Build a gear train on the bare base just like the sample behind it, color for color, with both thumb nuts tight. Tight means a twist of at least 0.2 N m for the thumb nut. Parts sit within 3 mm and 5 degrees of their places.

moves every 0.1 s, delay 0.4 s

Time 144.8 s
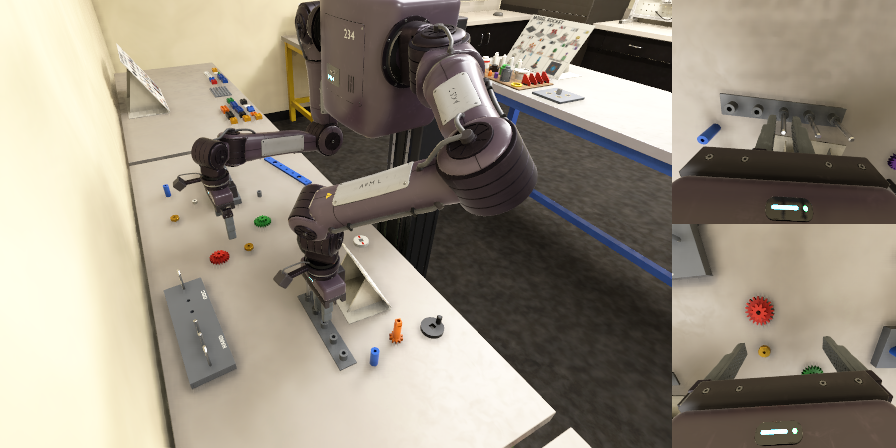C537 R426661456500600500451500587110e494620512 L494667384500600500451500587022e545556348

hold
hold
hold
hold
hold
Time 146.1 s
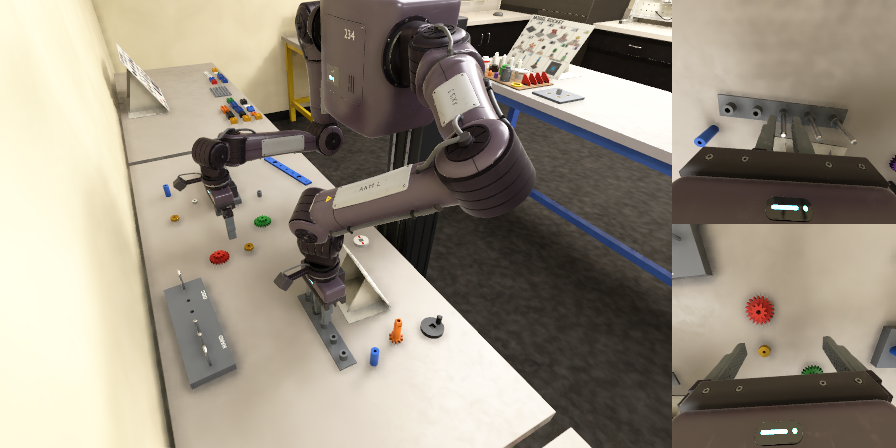C537 R426661456500600500451500587110e494620512 L494668384500600500451500587022e545557348

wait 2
L500495502
L500491502
L500486502
L500482501e503491499
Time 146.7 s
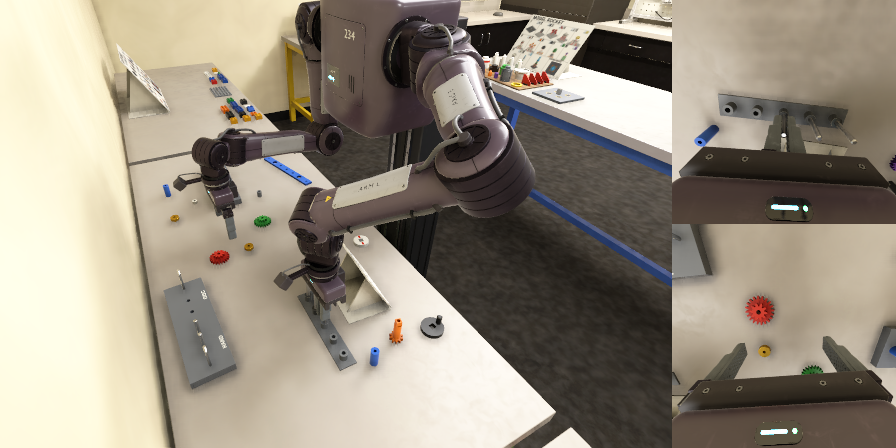C537 R426661456500600500451500587110e494620512 L494668384500600500451500587007e545557348

L499477501
L497474501
L487477501
L475483500
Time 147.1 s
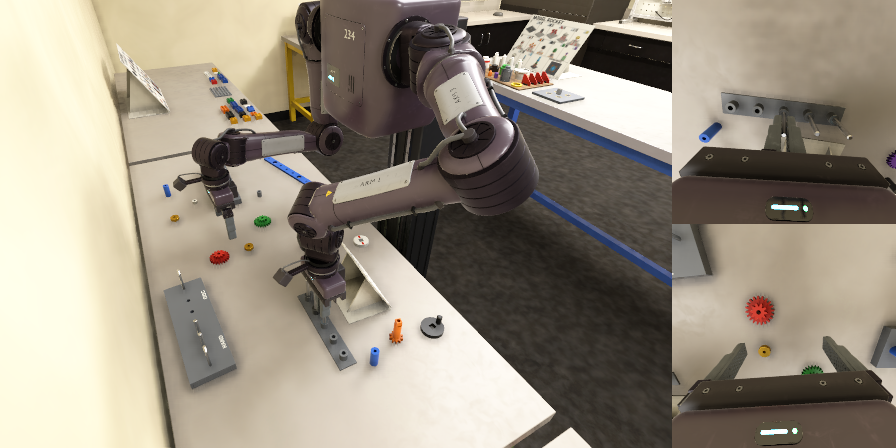C537 R426661456500600500451500587110e494620512 L494663384500600500451500587007e546554348

L467490500
L463496501
L463499501e464499505
L464499501e466498506
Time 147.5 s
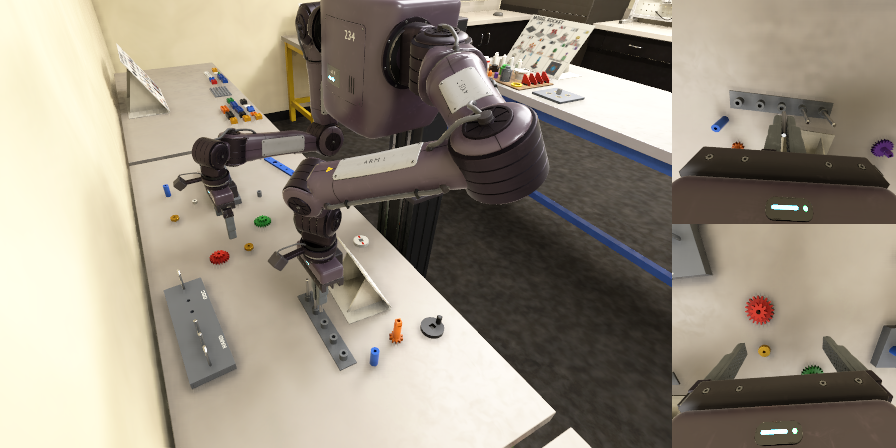C537 R426661456500600500451500587110e494621512 L492654384499600500451499587007e547551347

L464498500e468500508
L464498500e470501509
L463499500e469501511
L463499500
